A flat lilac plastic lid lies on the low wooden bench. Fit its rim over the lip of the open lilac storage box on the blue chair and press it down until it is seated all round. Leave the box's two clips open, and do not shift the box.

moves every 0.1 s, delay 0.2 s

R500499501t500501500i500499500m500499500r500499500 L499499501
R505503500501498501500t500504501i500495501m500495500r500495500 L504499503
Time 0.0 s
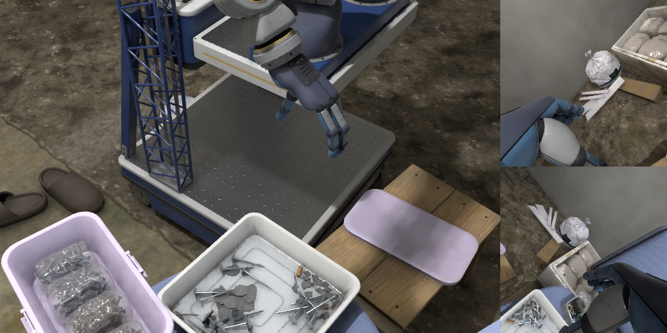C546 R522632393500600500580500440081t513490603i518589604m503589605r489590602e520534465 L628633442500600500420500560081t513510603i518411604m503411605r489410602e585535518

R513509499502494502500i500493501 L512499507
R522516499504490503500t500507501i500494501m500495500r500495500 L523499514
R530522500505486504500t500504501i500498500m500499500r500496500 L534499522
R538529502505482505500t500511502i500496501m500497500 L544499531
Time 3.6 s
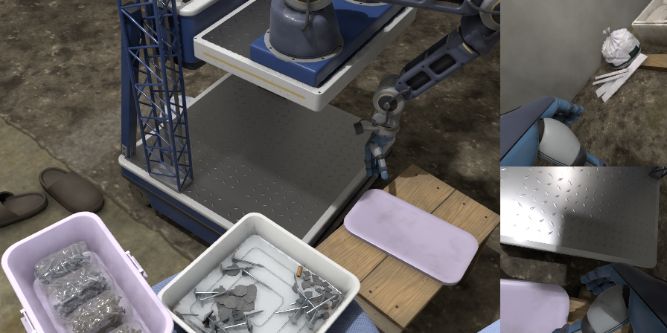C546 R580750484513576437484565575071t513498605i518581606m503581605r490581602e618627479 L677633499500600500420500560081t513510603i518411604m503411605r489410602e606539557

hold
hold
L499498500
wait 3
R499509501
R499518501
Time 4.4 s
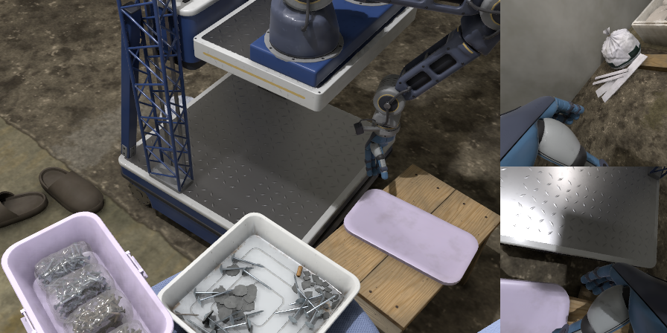C546 R580750484513576437484565575071t513498605i518581606m503581605r490581602e618627479 L677633499500600500420500560081t513510603i518411604m503411605r489410602e606539558

R498522501
R498523500501500500500
R500520495
R502515489
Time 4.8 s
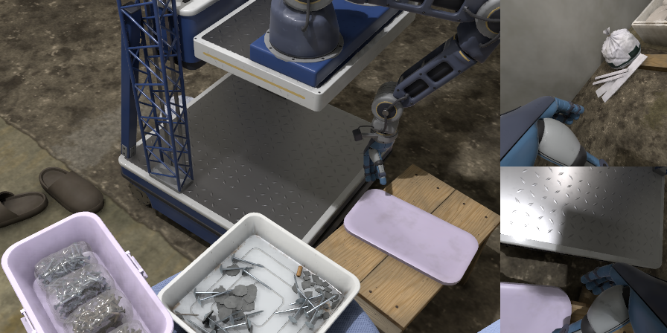C546 R580756484513576437484565575071t513498605i518581606m503581605r490581602e617633480 L677633499500600500420500560081t513510603i518411604m503411605r489410602e606539557

R502509485
R502503485
R502500491
hold
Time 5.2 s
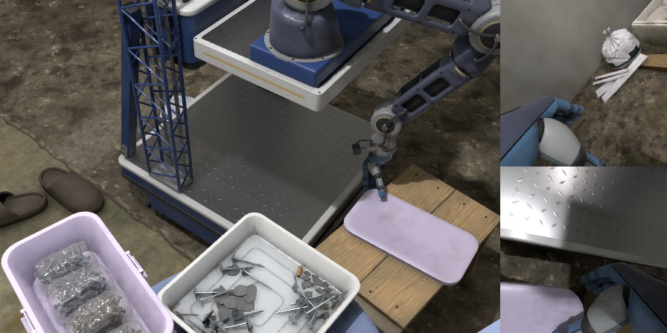C546 R580763480513577437484564575071t513498605i518581606m503581605r490581602e616639477 L677633499500600500420500560081t513510603i518411604m503411605r489410602e606539557

hold
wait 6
R500502500
R500504500
R499504500e499504498
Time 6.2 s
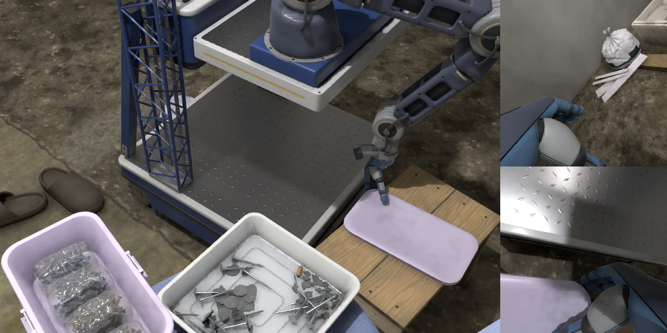C546 R581763478513577437484564575071t513498605i518581606m503581605r490581602e616638475 L677633499500600500420500560081t513510603i518411604m503411605r489410602e606539557

R499504500e499504498
R500504500e499504499
R500504500e499504500
R500504500e499504500
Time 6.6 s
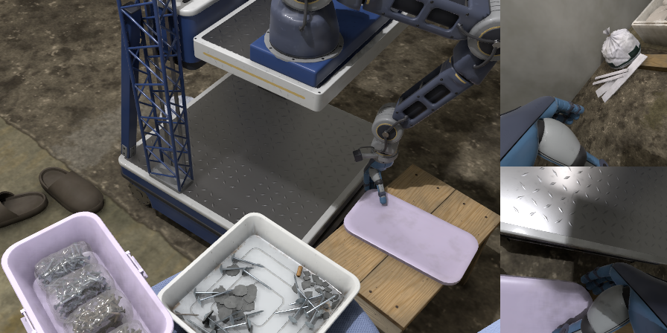C546 R581765478513577437484564575071t513498605i518581606m503581605r490581602e615640474 L677633499500600500420500560081t513510603i518411604m503411605r489410602e606539558

R500504500t500501500e499504499
R500505500e499504498
R500499500t500505501e500500501
Rt500507501e501497500
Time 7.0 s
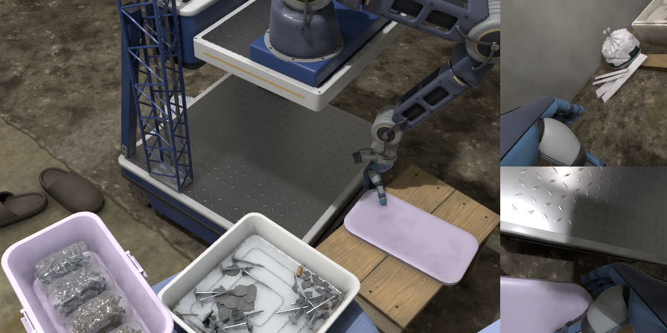C546 R581767478513577437484564575074t513494604i518581606m503581605r490581602e615642475 L677633499500600500420500560081t513510603i518411604m503411605r489410602e606539558

Rt500507501
Rt500507501
hold
Rt500507501
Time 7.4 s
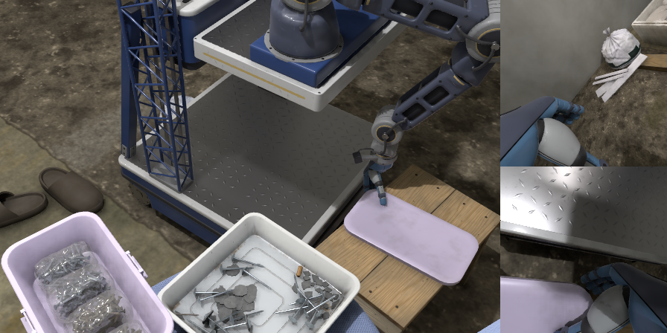C546 R581767478513577437484564575073t513495604i518581606m503581605r490581602e615641475 L677633499500600500420500560081t513510603i518411604m503411605r489410602e606539558

R499500501t500508502
R497500502
R495500504t500509502
R493500507
R491500509t501510501
R490500510t502510501
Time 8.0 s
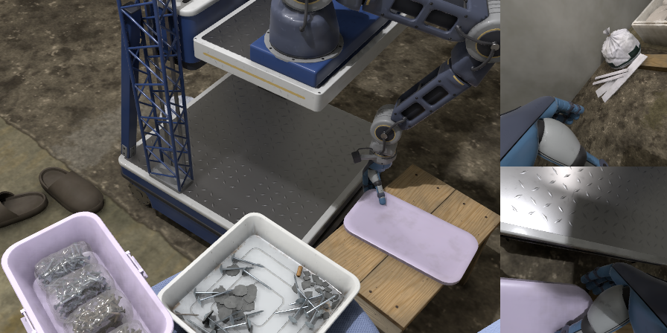C546 R580767479513577437484564575073t511495604i518581606m503581605r490581602e615642476 L677633499500600500420500560081t513510603i518411604m503411605r489410602e606539558

R490500510
R491500509
R492500508t503510501
hold
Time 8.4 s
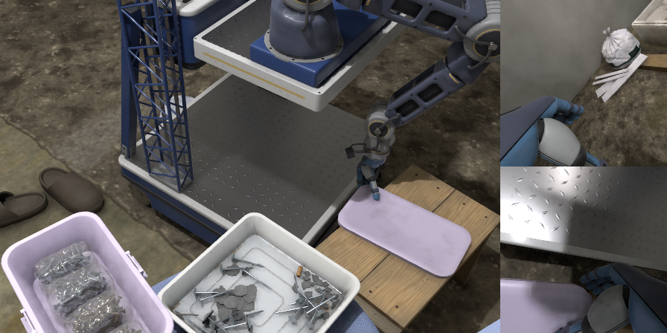C546 R577766482513576437484564575072t511497604i518581606m503581605r490581602e615644479 L677633499500600500420500560081t513510603i518411604m503411605r489410602e606539558

hold
hold
hold
R499501501493503501500t501504501i500496500m500495500r500495500e501502518
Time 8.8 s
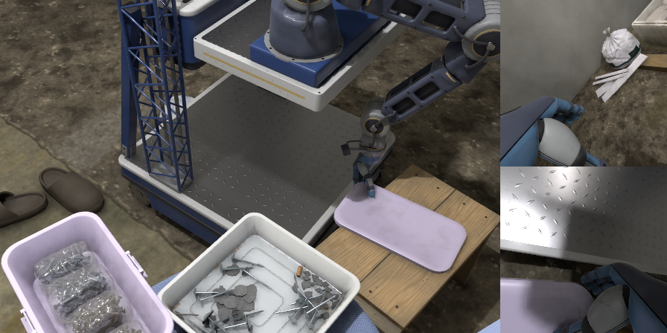C546 R575766484513576437484564575071t512498604i518581606m503581605r490581602e615644480 L677633499500600500420500560081t513510603i518411604m503411605r489410602e606539558

R498500502486507501500t501501500
R498499503484508500500i500496500m500495500r500495500
R499499502483508500500t500499500i500496500m500495500r500495500
R499499501483509500500i500496500m500495500r500495500
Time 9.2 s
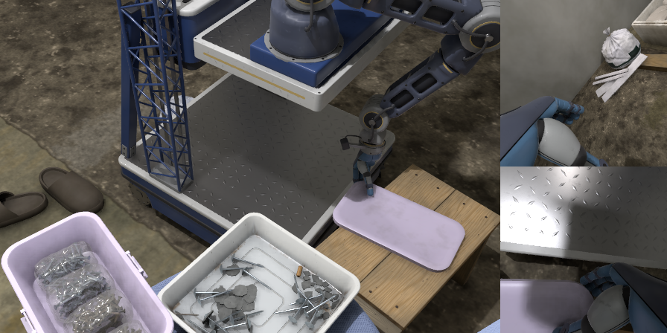C546 R574766484508567427488574566065t513499605i518577606m503577605r490577602e615645488 L677633499500600500420500560081t513510603i518411604m503411605r489410602e606539558

R499498501483509500500i500496500m500495500r500495500
R499498501483508500500i500496500m500495500r500495500e487505544
R500499502483508500500t500499500i500496500m500495500r500495500
R499499502483509500500i500496500m500495500r500495500e488510524
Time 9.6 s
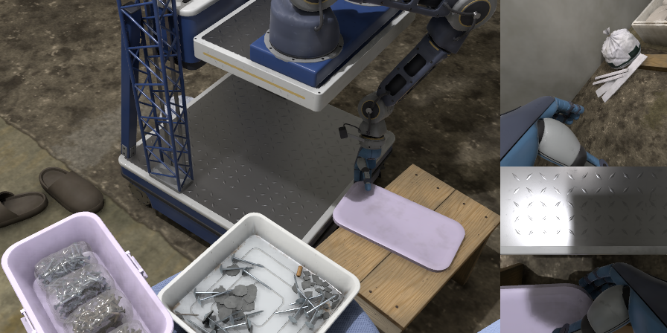C546 R574765484498547412495588547061t513498605i518573606m503571605r490571602e613646510 L677633499500600500420500560081t513510603i518411604m503411605r489410602e606539558

R499499501483509500500i500496500m500495500r500495500
R499499500483508500500i500496500m500495500r500495500
R498499500482508501500i500495500m500495500r500495500
R499498500483509501500i500495500m500495500r500495500
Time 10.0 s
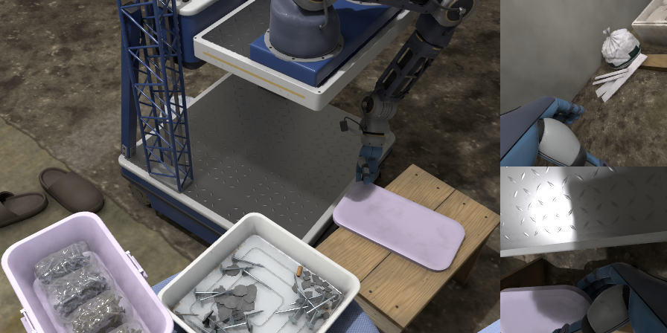C546 R573764484486523404499597524056t513497605i518568606m504565605r490565602e608650521 L677633499500600500420500560081t513510603i518411604m503411605r489410602e606539557

R499498500484508500500i500494500m500495500r500495500
R499499500490505500500i500494500m500495500r500495500
Ri500494500m500495500r500495500
Ri500494500m500495500r500495500
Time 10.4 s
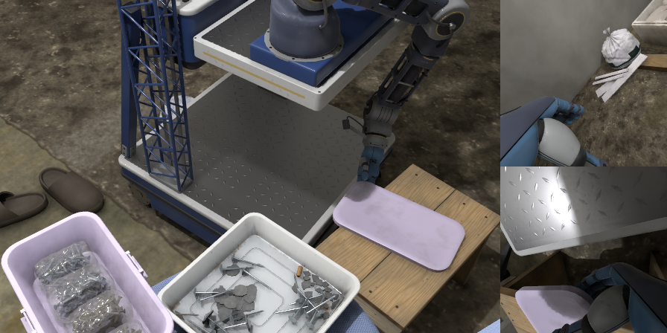C546 R573763485475500403499600500050t513497605i517561606m504558605r490559602e605658520 L677633499500600500420500560081t513510603i518411604m503411605r489410602e606539557

Ri500494500m500495500r500495500
Ri500494500m500495500r500495500
Ri500493500m500495500r500495500
Ri500493500m500495500r500495500
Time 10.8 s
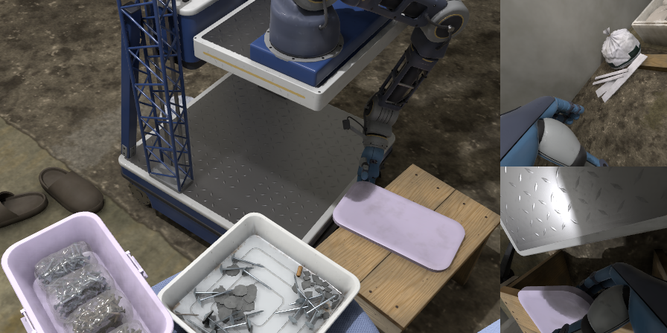C546 R573763484474499403499600499043t513497605i517554606m504552605r490553602e605659520 L677633499500600500420500560081t513510603i518411604m503411605r489410602e606539557

Ri500493500m500495500r500495500
Rt500499500i500493500m500494500r500495500
Rm500496500r500495500
Rt500510501i500493497m500498498
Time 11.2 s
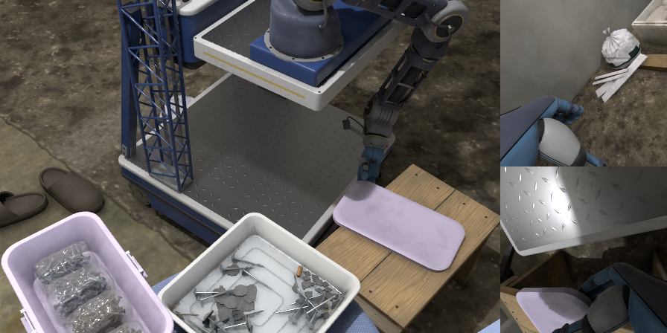C546 R573763484474499403499600499037t513497605i518546606m504547606r490547602e605659520 L677633499500600500420500560081t513510603i518411604m503411605r489410602e606539557

Rt501525500i499489494m500496496r500495500
Rt502538496i499485490m500493495
Rt502535493i498485491m501492496r500496500
Rt503532488i498484491m501488497
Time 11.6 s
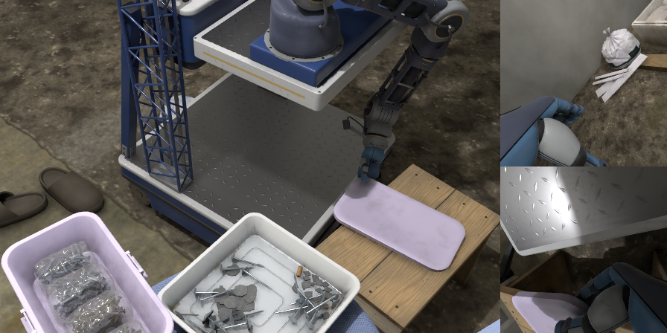C546 R573763484474499403499600499013t513512606i517534602m504542603r490541603e605659520 L677633499500600500420500560081t513510603i518411604m503411605r489410602e606539557

R499499500t503530487i497480488m501490498
R500493500t503531486i497479486m500490496r500499499
R501487499i497481487
R502482497t503533487
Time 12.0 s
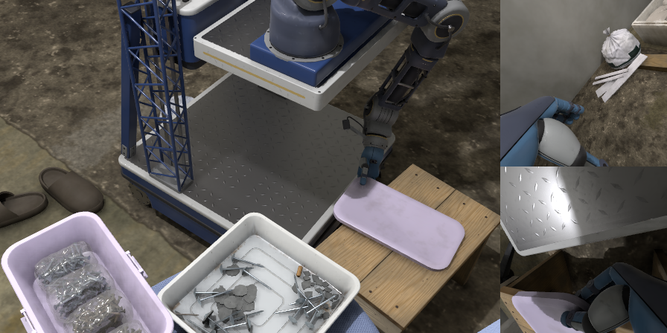C546 R572763484474499403499600499005t513517605i517534603m504536603r490538603e605659520 L677633499500600500420500560081t513510603i518411604m503411605r489410602e606539557

R503479495t504534487i497484489
R506480493
R507484491r501495497
R504490494499500500500
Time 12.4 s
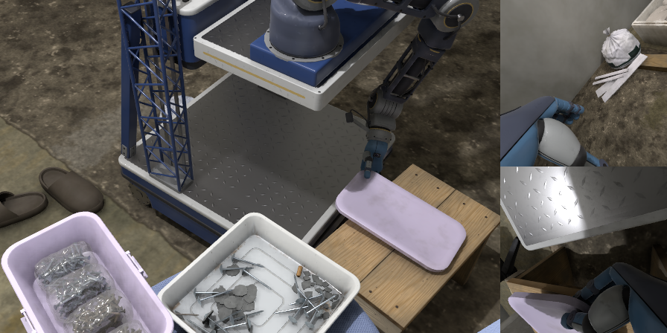C546 R574755483474499403499600499005t512516604i517533602m504535603r489538602e608652519 L677633499500600500420500560081t513510603i518411604m503411605r489410602e606539557

R501496498
hold
Rm501491495r501498499
R500498500
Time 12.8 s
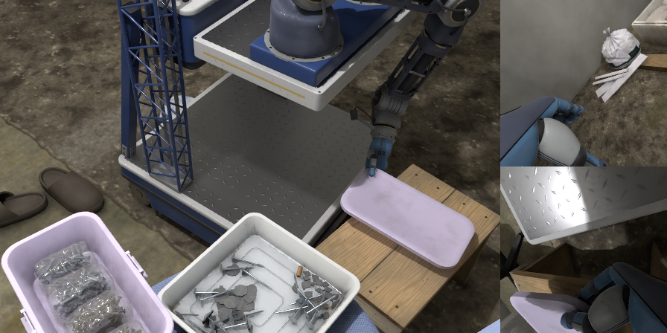C546 R575752481474498403499600499005t513516604i517533602m504535603r489537601e610648518 L677633499500600500420500560081t513510603i518411604m503411605r489410602e606539557

R502491498500502499500
R504483496499504499500
R505475493499507500500e510475491
R505468490499509500500t505534487i497484489m501491493e512468486
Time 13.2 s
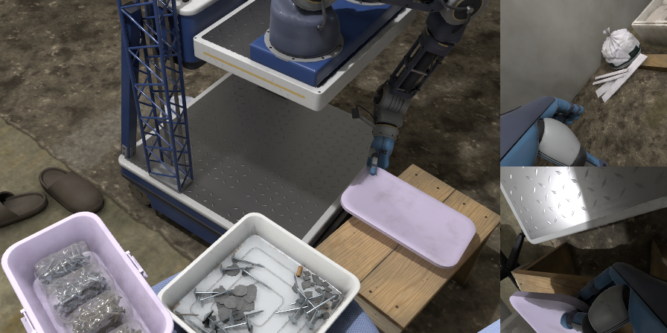C546 R576749480472499404499600499005t513516604i517533602m504535603r489537601e611647517 L677633499500600500420500560081t513510603i518411604m503411605r489410602e606539557

R505460485499510499500
R505455481499511499500
R503453478499512499500
R501452475499512500500
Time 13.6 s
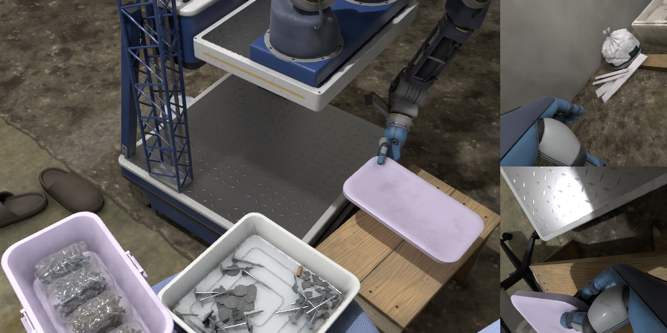C546 R578735475460498409500600498005t513516604i517533602m504534602r490536601e616633511 L677633499500600500420500560081t513510603i518411604m503411605r489410602e606539557

R498453472499511500500
R495455469498510500500e498454468
R491459466498509500500m501490494r501499500e494460470
R488464462499508499500e492463469
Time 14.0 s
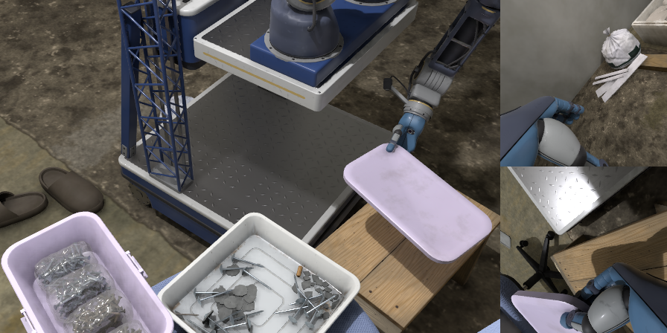C546 R577714464445498417500600498005t513516604i517533602m504534602r490536601e618612495 L677633499500600500420500560081t513510603i518411604m503411605r489410602e606539558

R484469459499507500500e491469469
R482472458499506500500m501489492
R479475457499505500500
R478477456499504500500
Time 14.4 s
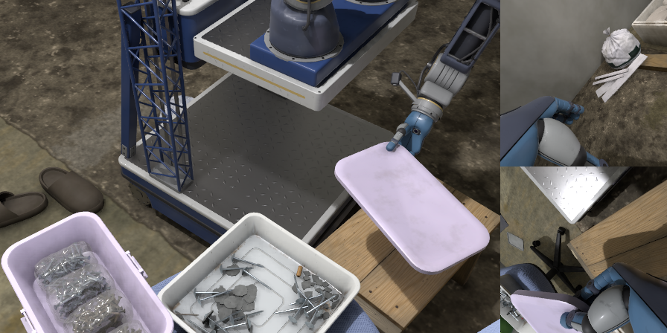C546 R571699447435497424500600496005t513516604i517533602m504534603r490536601e615595481 L677633499500600500420500560081t513510603i518411604m503411605r489410602e606539557

R477479456499504500500
R476480456499504500500
R474481456499503500500e485485475
R473482457499503499500e484487476
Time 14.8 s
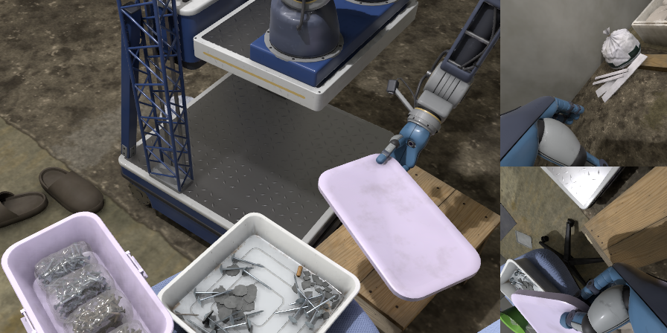C546 R561690428430497428500600496005t513516604i517533602m504534602r490536601e609586468 L677633499500600500420500560081t513510603i518411604m503411605r489410602e606539557

R471483458e484489475
R467484460499502500500
R463485465499502500500m502489491r499500500
R459486469499502500500
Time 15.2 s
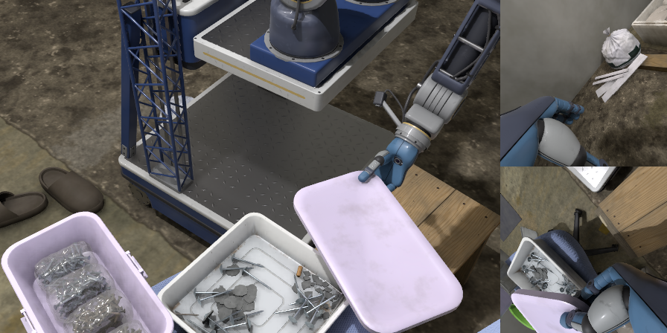C546 R549682410427497431500600495005t514516604i517533602m504534602r490536601e602580456 L677633499500600500420500560081t513510603i518411604m503411605r489410602e606539557

R455488473r501497498
R452489477499501500500e473495468
R451489480499501499500
R450490482499501499500r500500499
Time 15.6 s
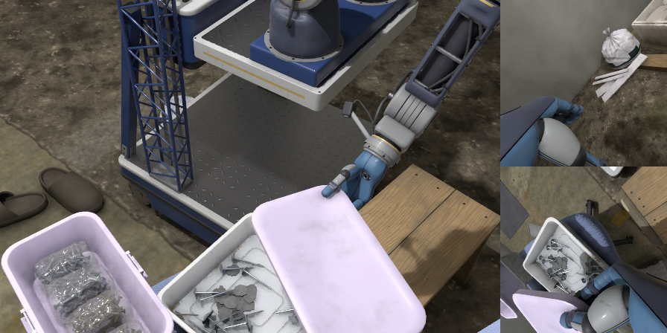C546 R530677397426496433500600495005t514516604i517533602m504534602r490535601e593577445 L677633499500600500420500560081t513510603i518411604m503411605r489410602e606539557

R449490485499501500500
R448491488e460494470
R448492490499501500500e455493472
R447492492
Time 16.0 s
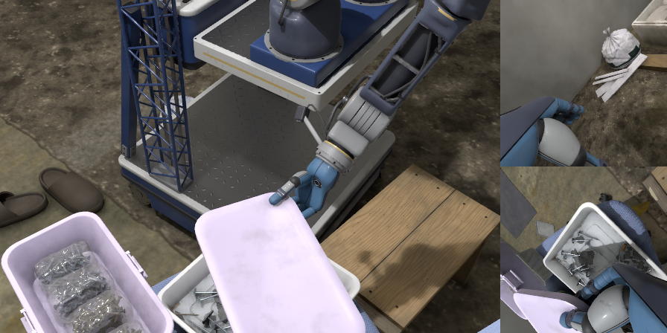C546 R508673390424496435500600494005t514516604i517533602m504534602r491535600e579575431 L677633499500600500420500560081t513510603i518411604m503411605r489410602e606539558

R447492494
R446493498500501500500
R446494502e452496485
R448495507499500500500e449496488
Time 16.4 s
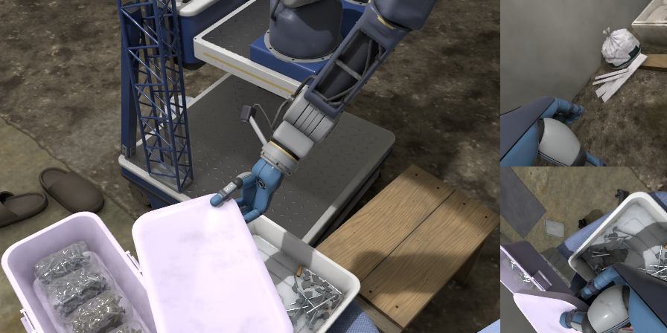C546 R485670387424496435500600493005t514516604i517533602m504534602r491535600e559572420 L677633499500600500420500560081t513510603i518411604m503411605r489410602e606539558

R454498514499496500500m502488491
R463502519499492500500
R476506518499488499500
R486508514499486499500
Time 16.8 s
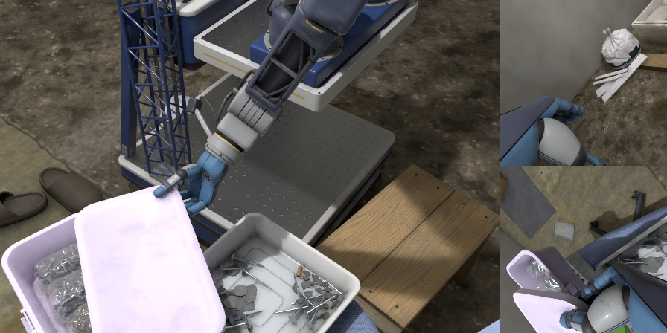C546 R464669391426495433500600493005t514516604i517533602m504534602r491535600e538572415 L677633499500600500420500560081t513510603i518411604m503411605r489410602e606539558

R491507511499486499500
R494506510499488500500e472512495
R495504508499491500500
R496504506499493500500
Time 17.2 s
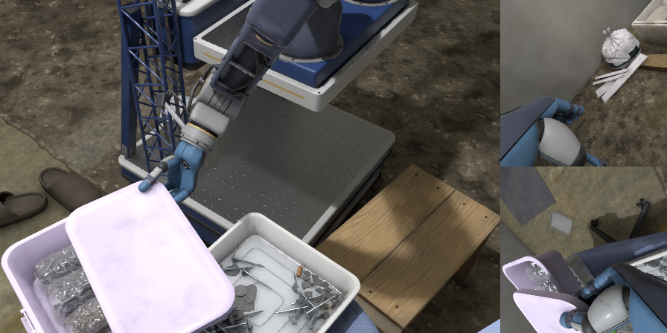C546 R459672396440496420503600492005t514516604i517533602m504534602r491535600e522577412 L677633499500600500420500560081t513510603i518411604m503411605r489410602e606539558

hold
hold
Rt503534488m502487490
hold
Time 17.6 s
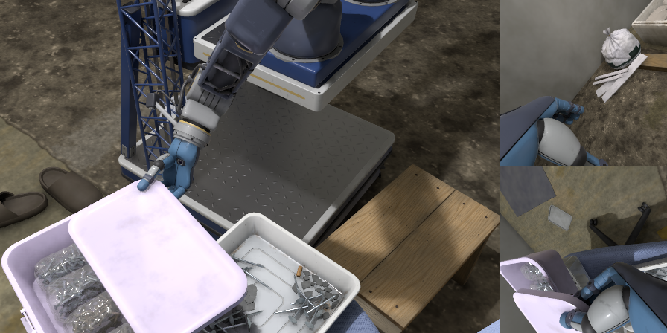C546 R458674398447495415503600492005t514516604i517533602m504534602r491535600e515580411 L677633499500600500420500560081t513510603i518411604m503411605r489410602e606539558

R498499501
R494499501500500501500
R488500502501500502500
R482502503501500503500
R478503503501500504500
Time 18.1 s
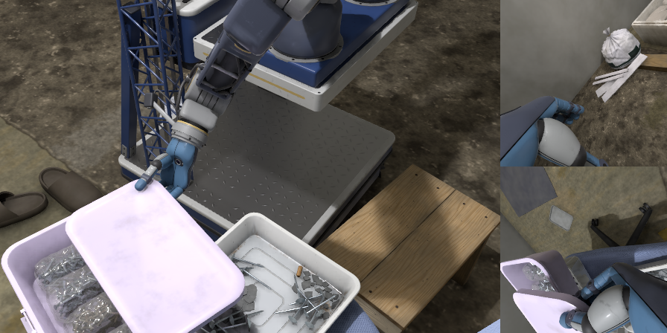C546 R456674398447495415502600492005t514516604i517533602m504533602r491535600e515580411 L677633499500600500420500560081t513510603i518411604m503411605r489410602e606539558

R475506502501500504500
R472508503501500503500
R473509503
R476510503e478512501
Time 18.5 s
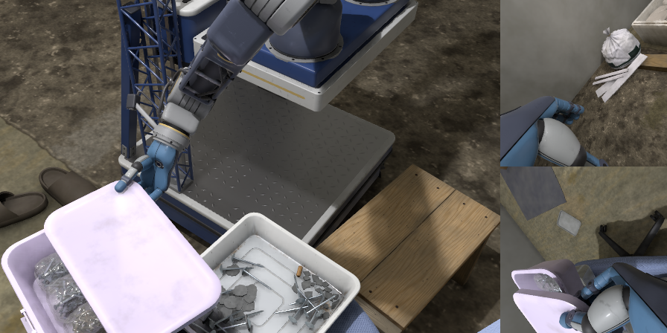C546 R446676399447494415496600495005t514516604i517533602m504533602r491535600e510585409 L677633499500600500420500560081t513510603i518411604m503411605r489410602e606539558

R482511502500500500500
R488511502t502534488i497484489m502487489
R493510501
R496508501
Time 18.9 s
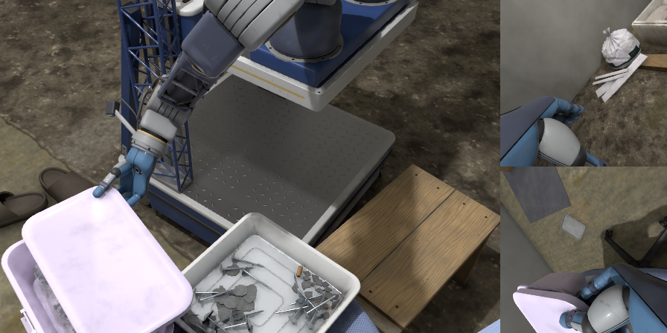C546 R437681400448494415495600495005t514516604i517533602m504533602r491535600e502591409 L677633499500600500420500560081t513510603i518411604m503411605r489410602e606539558

hold
R500501500
hold
hold
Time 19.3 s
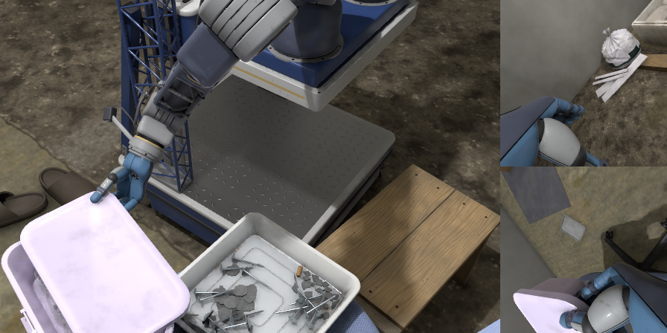C546 R436683400448494415496600495005t514516604i517533602m504533601r491535600e500595409 L677633499500600500420500560081t513510603i518411604m503411605r489410602e606539557

Rt501528492i498487492m502489491
Rt500509499i499496498m501496498
R499499501t500499500i500501500m500501500r500501500
Rt500497499i500503501m500503500r500504500
Rt500496499i500505501m500506501r500506500
Rt500490499i500525502m499528503r499525503
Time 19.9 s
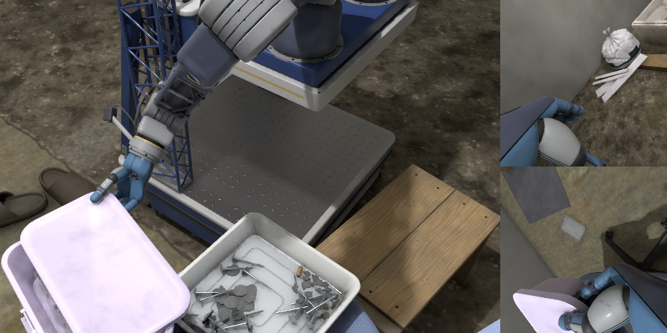C546 R436684400448494415496600495008t514513605i517534602m504534602r491536599e500595409 L677633499500600500420500560081t513510603i518411604m503411605r489410602e606539557

Rt499481499i501538502m499534503r499534503
Rt499479499i500538503m500542502r499541502
Ri500533499m500530501r500531500
Rm500520499
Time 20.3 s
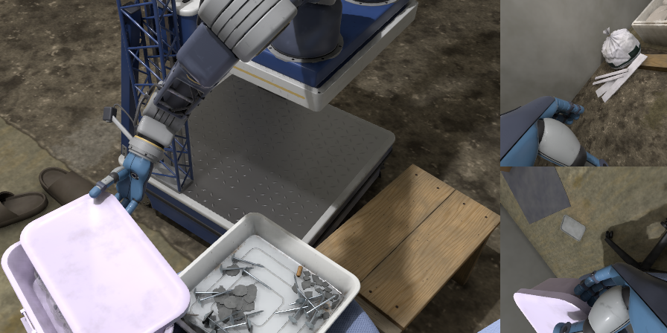C546 R436684400448494415496600495051t513499604i518563606m503563605r490564603e500595409 L677633499500600500420500560081t513510603i518411604m503411605r489410602e606539558

Rt500499500i500510498m500509499r500508499
hold
hold
hold
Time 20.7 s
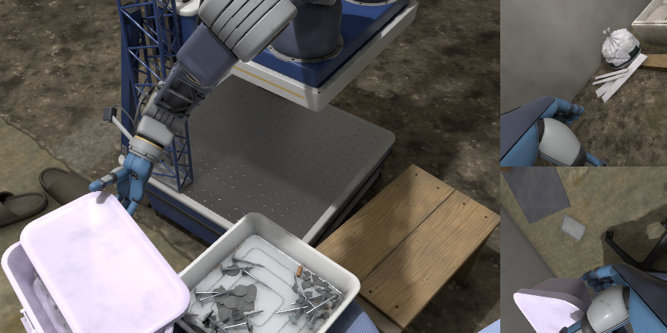C546 R436684400448494415496600495081t513489603i518589604m503589605r490589603e500595409 L677633499500600500420500560081t513510603i518411604m503411605r489410602e606539558

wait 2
R501499502
R504499508
R509499515
R513497524501500500500
R515491527e498494502
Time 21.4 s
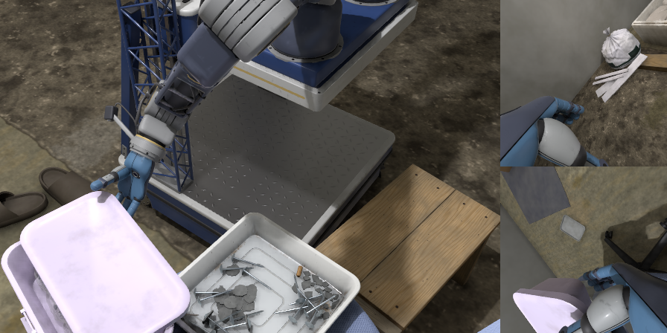C546 R437683402448494415496600495081t513489603i518589604m503590605r490590602e500595409 L677633499500600500420500560081t513510603i518411604m503411605r489410602e606539558

R510474518504498498500
R504458507507496496500
R500452502510495495500
R499456500512494494500
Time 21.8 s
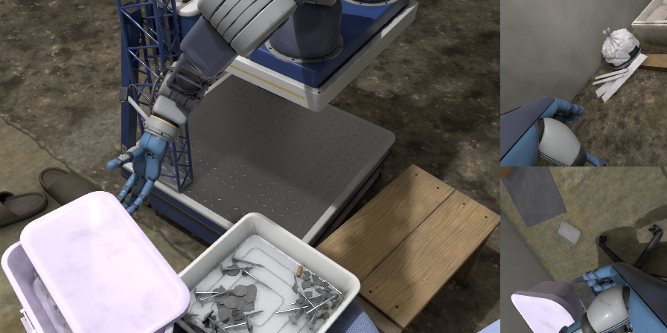C546 R442678411448497414497600498081t513489603i518589604m503590605r490590602e500590410 L677633499500600500420500560081t513510603i518411604m503411605r489410602e606539558

R499470491513494493500
R498485480515494492500
R497492468515493492500
R497493459514493493500
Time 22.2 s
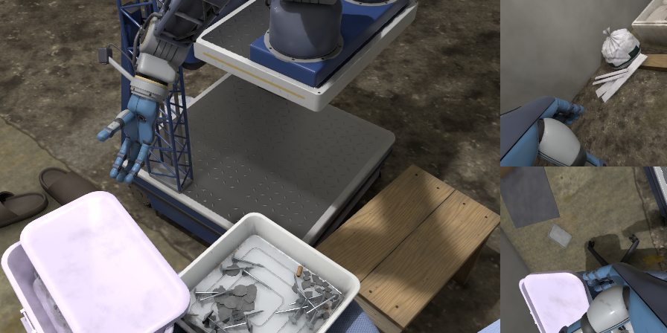C546 R443662409456516411505599515081t513489603i518589604m503590605r490590602e510566421 L677633499500600500420500560081t513510603i518411604m503411605r489410602e606539558

R497494454513494495500
R498496451510496496500
R499499451505498497500
R500502453
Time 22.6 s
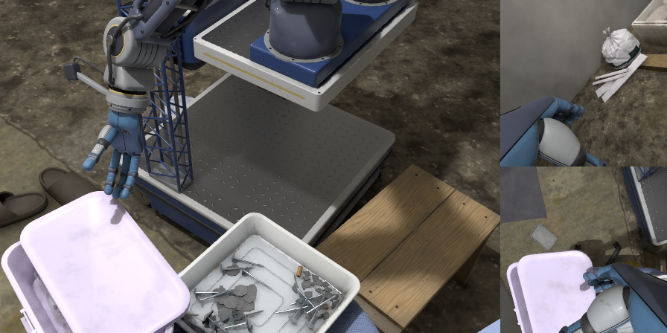C546 R442660393468539414513592537081t513489603i518589604m503590605r490590602e514561424 L677633499500600500420500560081t513510603i518411604m503411605r489410602e606539558

R499504458
R499507465500500500500
R500510477
R500510488
